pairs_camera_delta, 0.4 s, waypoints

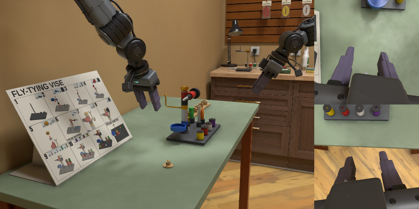R 378 -57 1175, -49 81 33, 23 -24 94, 44. L -23 1 1009, 25 79 56, 83 11 -54, 44. Base. Camera 424, -3 -97 -24

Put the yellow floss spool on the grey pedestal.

done
